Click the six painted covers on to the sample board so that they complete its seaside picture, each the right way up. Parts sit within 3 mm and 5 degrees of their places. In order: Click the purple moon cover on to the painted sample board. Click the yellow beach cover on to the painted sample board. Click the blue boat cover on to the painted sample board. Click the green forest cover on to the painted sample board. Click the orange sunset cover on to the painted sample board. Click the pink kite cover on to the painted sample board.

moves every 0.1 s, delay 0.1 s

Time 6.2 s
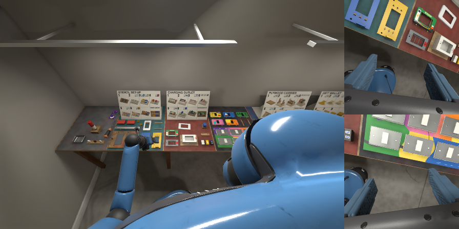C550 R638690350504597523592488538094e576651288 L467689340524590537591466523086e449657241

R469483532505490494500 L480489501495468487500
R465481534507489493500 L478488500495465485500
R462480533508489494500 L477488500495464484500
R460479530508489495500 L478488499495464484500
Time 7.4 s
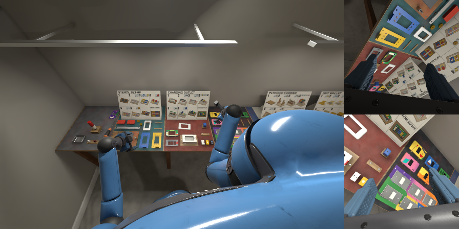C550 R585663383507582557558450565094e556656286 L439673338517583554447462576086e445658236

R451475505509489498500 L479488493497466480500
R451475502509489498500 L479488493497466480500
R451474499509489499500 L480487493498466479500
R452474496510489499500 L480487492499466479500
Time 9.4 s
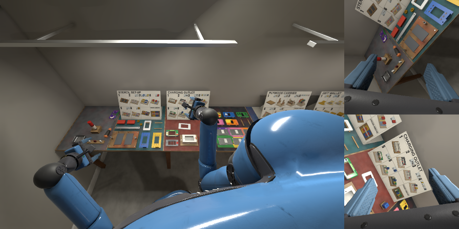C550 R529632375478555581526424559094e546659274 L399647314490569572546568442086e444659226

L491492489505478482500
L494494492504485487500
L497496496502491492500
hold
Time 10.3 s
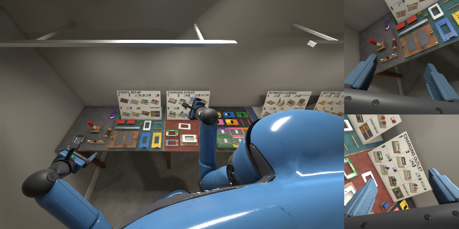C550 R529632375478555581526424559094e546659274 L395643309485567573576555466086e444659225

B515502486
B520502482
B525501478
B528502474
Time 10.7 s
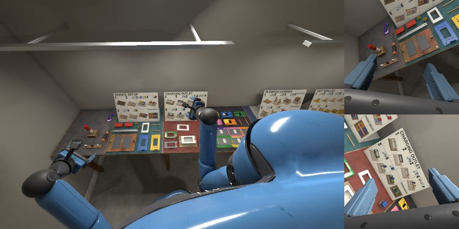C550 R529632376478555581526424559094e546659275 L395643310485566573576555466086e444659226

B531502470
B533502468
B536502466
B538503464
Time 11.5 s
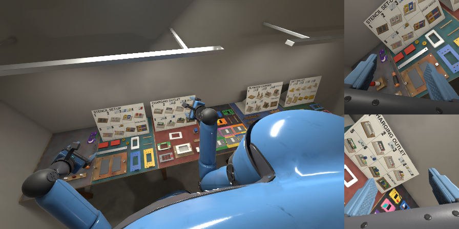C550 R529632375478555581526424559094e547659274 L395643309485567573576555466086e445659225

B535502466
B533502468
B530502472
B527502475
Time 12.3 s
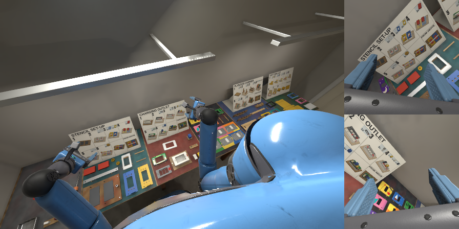C550 R529632375478555580526424559094e547659273 L395643309485567573576555465086e445659224

hold
hold
hold
hold
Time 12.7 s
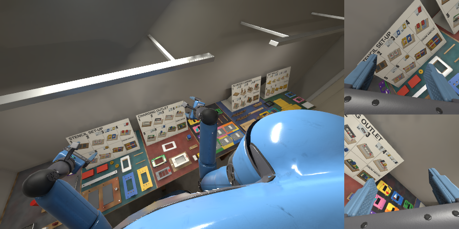C550 R529632375478555581526424559094e546659274 L395643309485567573576555465086e444659225

hold
hold
hold
hold
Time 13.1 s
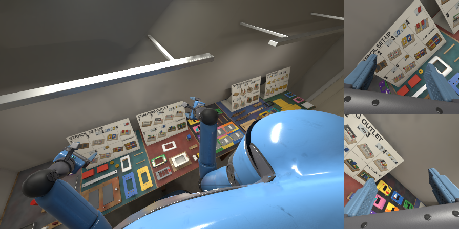C550 R529632375478555581526424559094e546659274 L395643309485567573576555466086e444659225

hold
hold
R500500499 L500500499
R500504500e500504500 L500504500e500504500
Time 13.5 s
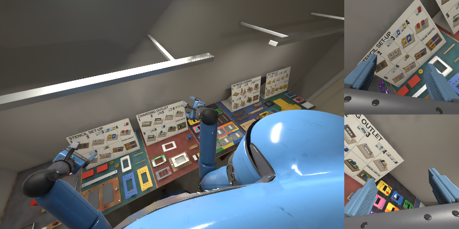C550 R529632375478555581526424559094e546659274 L395643309485567573576555466086e444659225

R500509501e500509500 L500509501e500509500
R500514500e500514501 L500514501e499514501
R500517500e500518501 L500517500e499518501
R500521500e500521499 L500521499e501521499
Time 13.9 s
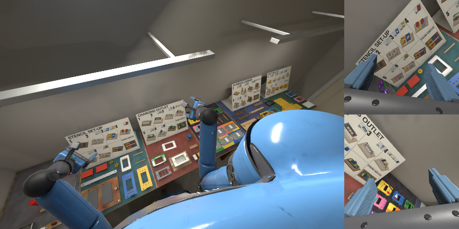C550 R529633375478555581526424559094e546659274 L395644309485567573576555466086e445659225

R500525500e500521496 L500525499e503521497
R500524499e500521496 L500524500e502521497
R500522500e500520498 L500522500e501520499
R500519500e500520500 L500519500e500520500
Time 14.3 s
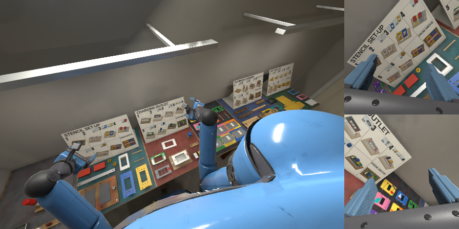C550 R529634375478555581526424559094e546659273 L395645309485567573576555466086e445659224

R500519500e500520501 L500519500e500520500
R500520500e500520500 L500520500e500520500
R500520500e500520501 L500520500e500520500
R500520500e500520500 L500520500e500520500
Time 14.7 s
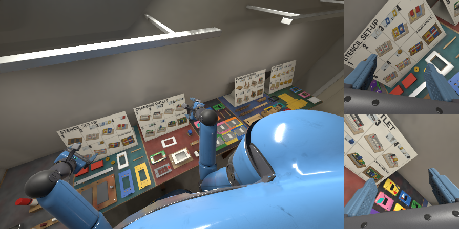C550 R529634375478555581526424559094e546659272 L395645309485567573576555466086e446659224

R500519500e500520501 L500519500e499520501
R500520500e500520500 L500520500e500520500
R500519500e500520500 L500519500e500520500
R500520500e500520500 L500520500e500520500
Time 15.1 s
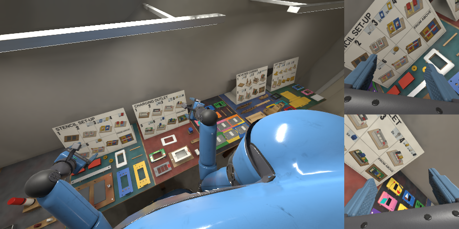C550 R529634376478555581526424559094e546659272 L395645309485567573576555466086e445659224

R500519500e500520501 L500519500e499520501
R500519499e500520501 L500519499e500520500
R500519499e500520500 L500519499e500520500
R500519500e500520501 L500519500e500520500
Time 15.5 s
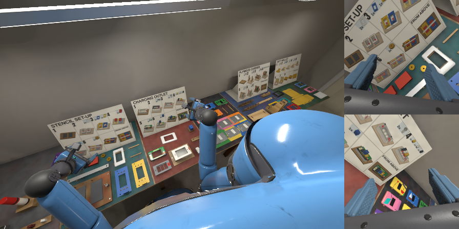C550 R529634375478555581526424559094e546659272 L395645309485567573576555466086e445659224

R500520500e500520500 L500519500e500520500
R500520500e500520500 L500520500e500520500
R500520500e500520500 L500520500e500520500
R500519500e500520501 L501519500e500520500
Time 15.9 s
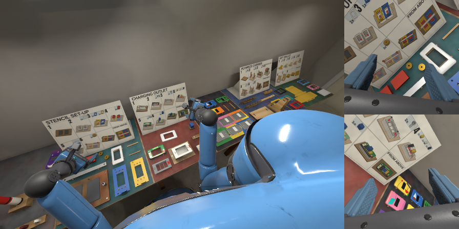C550 R529634375478555581526424559094e546659272 L395645309485567573576555466086e445659224

R500518500e500520501 L501518500e499520501
R500516500e500520504 L500516500e497520503
R500511500e500517506 L499512500e496517504
R500506500e500510504 L500506500e498510502
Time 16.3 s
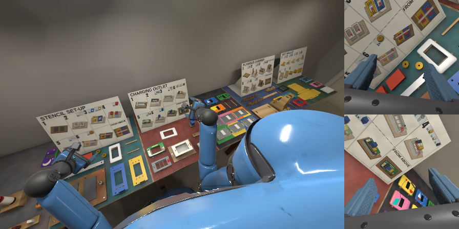C550 R529633375478555581526424559094e546659273 L395644309485567573576555466086e445659225

hold
hold
L492503499500498499500
L482505499500496497500
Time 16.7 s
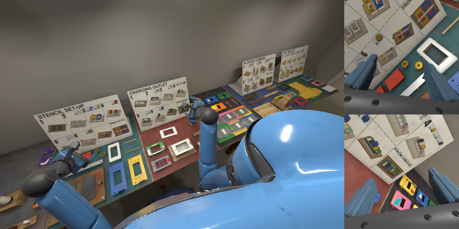C550 R529632376478555581526424559094e546659274 L395643309485567573576555466086e444659225

L470508500499493495500
L460510500499491494500
L454512499500490493500
L451512499500489492500
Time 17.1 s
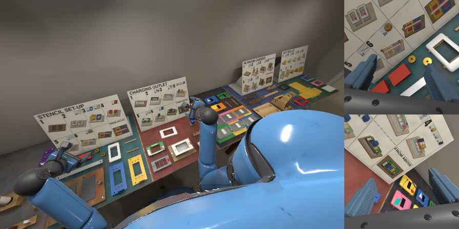C550 R529632375478555581526424559094e546659274 L383646309483568571583549473086e439658229

L450511500500489492500
L450511500500489493500
L449512500501490493500
L449511500501490493500
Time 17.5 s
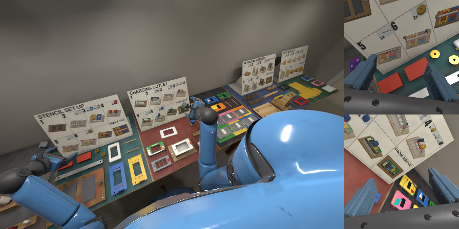C550 R529632375478555581526424559094e546659274 L361651309480570568591538487086e428656234

L450511499501490492500
L450510499501491492500
L450510498501491493500
L449510499501491493500
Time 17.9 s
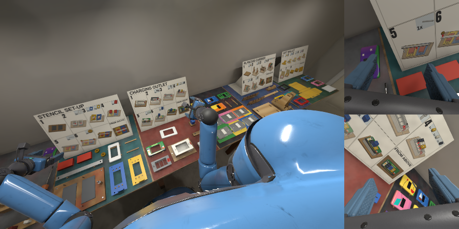C550 R529632375478555581526424559094e546659274 L339657309480572567596527500086e414651238

L450511501501491491500
L452512505502492490500
L460515514502492490500
L469516521502491490500
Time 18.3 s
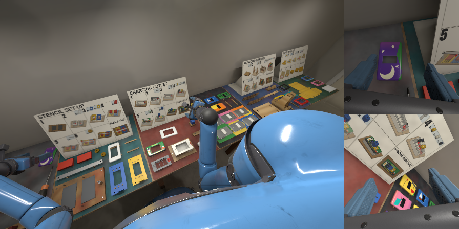C550 R529632375478555581526424559094e546659274 L317662309482573566598513513086e398641241

L482514523502492492500
L493510520502493495500
L499505512
hold
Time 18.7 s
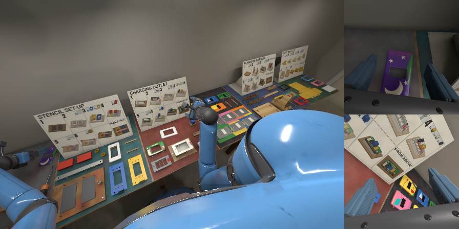C550 R529632375478555581526424559094e546659274 L308668318483573566597500525086e390632247

hold
L500500500
L500501501500500500492
L500506500499500500500
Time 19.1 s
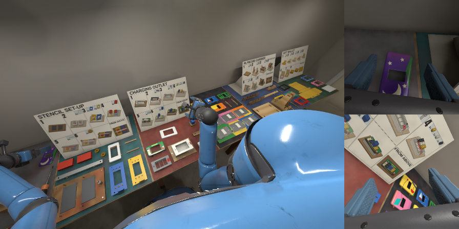C550 R529632376478555581526424559094e546659274 L308668319483573566597500526086e390632247

L499511499497500500500
L499513499497501500500
L499513499497501499500
L500514499
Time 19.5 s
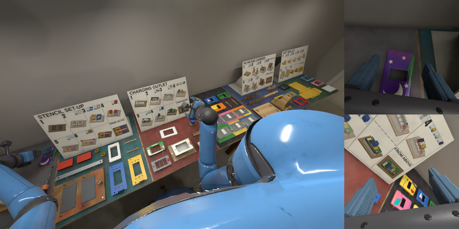C550 R529632375478555581526424559094e546659274 L307672319483575564597500525078e390632248

L500513499499500500500
L500513499499500500500
L500513500
L500513500
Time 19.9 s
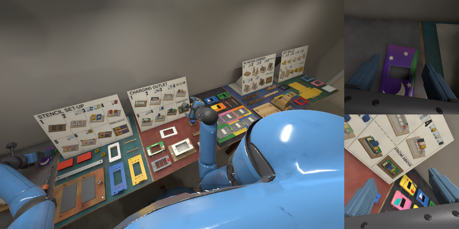C550 R529632375478555581526424559094e546659274 L307679318484577562597500525078e389631248

L500512500
L500507500
hold
hold
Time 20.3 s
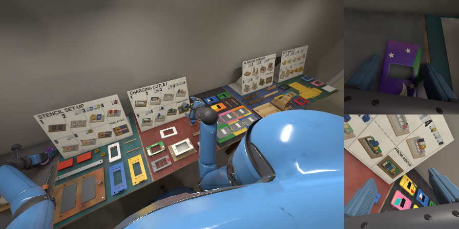C550 R529632375478555581526424559094e546659274 L307683319484577562597500525078e389630249

L500499499500500500478
hold
L500500500
hold
hold
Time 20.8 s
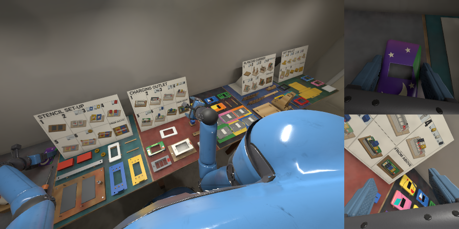C550 R529632375478555581526424559094e546659274 L307683318484577562597500525070e388630249

hold
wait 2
L501491499
L502480497
L505468492500501500500
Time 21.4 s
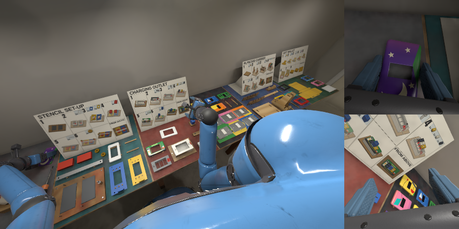C550 R529632375478555581526424559094e546659274 L307682318484577562597500525069e389631248

L510461485500502500500
L517461477500504500500
L525465471500506500500
L533473468501508499500
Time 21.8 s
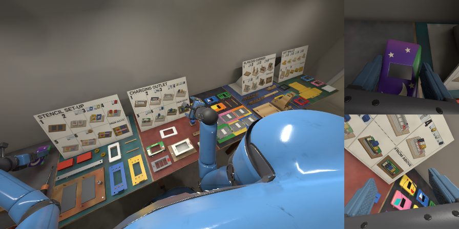C550 R529632375478555581526424559094e546659274 L312667312485577562598501522069e392635245

L540481468501510499500
L547487475500511499500
L552491485500512499500
L555494497500513499500
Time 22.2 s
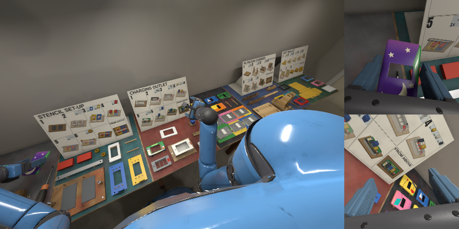C550 R529632376478555581526424559094e546659274 L329657299494576564600501509069e402644237

L555497507500513499500
L555498513500512499500
L555499516501512499500
L555499517501512499500
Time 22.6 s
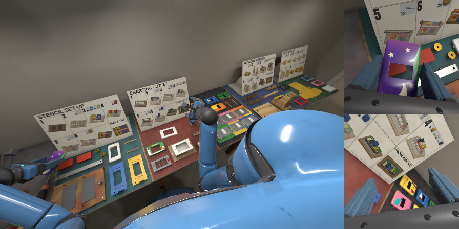C550 R529632375478555581526424559094e546659274 L352655301505576564600500491069e413650236

L555499517500512499500
L555499516500512499500
L555499516501512500500
L555499516501512500500
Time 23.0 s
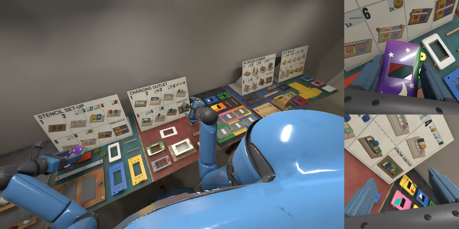C550 R529632375478555581526424559094e546659274 L376655308517576562597500474069e423654236

L555498516500512499500
L555498516500512499500
L555499516500512499500
L554499516500512499500
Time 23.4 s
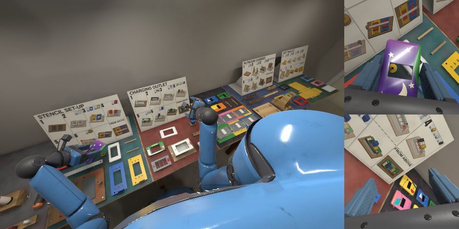C550 R529632375478555581526424559094e546659274 L400654315528576559591500458069e431656237

L554498516500512500500
L554498516501511500500
L554499516501511499500
L554499515500512499500
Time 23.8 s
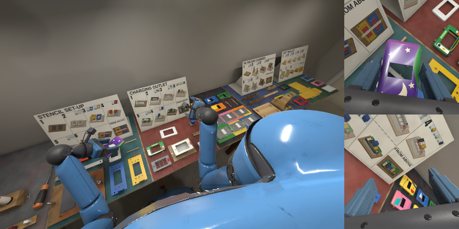C550 R529632375478555581526424559094e546659274 L424654322537576553582500443069e437657238

L554498516500512500500
L553498516500511500500
L554499516500511499500
L554499515501511499500
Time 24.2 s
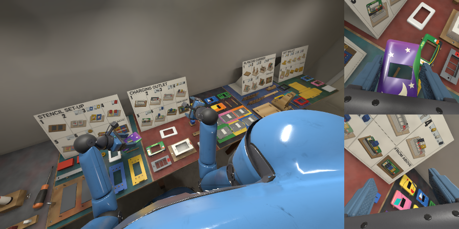C550 R529632375478555581526424559094e546659274 L447654329545577546571500429069e441656242

L553498515501511500500
L553498516500511500500
L554498516500511500500
L554498516500510500500
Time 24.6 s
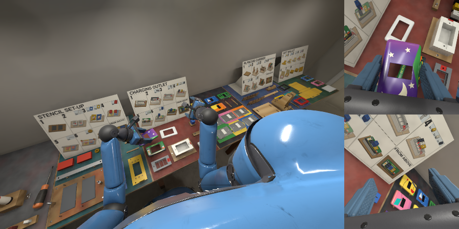C550 R529632376478555581526424559094e546659274 L470653336552577537558500419069e446655249

L553498516500510500500
L553498516501508500500
L553498516501506500500
L550499515500504499500
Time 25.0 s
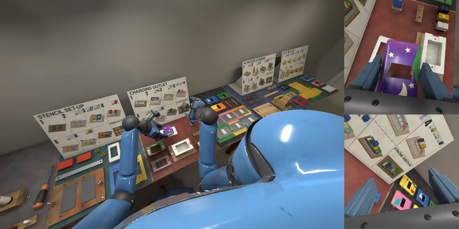C550 R529632375478555581526424559094e546659274 L493653342557577530546500411069e453651258

L544499514500503499500
L533499511
L522498507
L511499504
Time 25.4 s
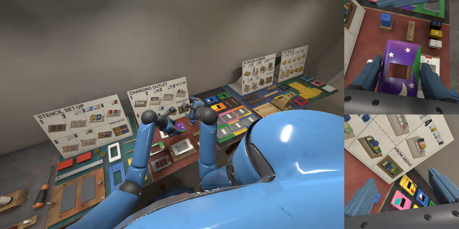C550 R529632375478555581526424559094e546659274 L512652348558577527542500409069e460647265

hold
L500500500
hold
hold
B500496500
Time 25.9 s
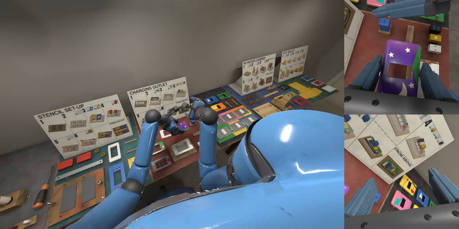C550 R529632375478555581526424559094e546659274 L515652349559576527542500409069e462646266

B500488500
B500478500
B500470500
L504500501500500501500 B501463500
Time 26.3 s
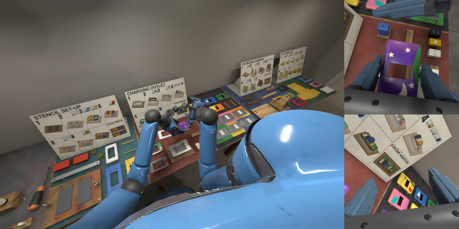C550 R530632376478555581526424559094e546659274 L515652349559576527542500409069e461646266

B501457500
B501453501
L500500500 B500449501
B500446500
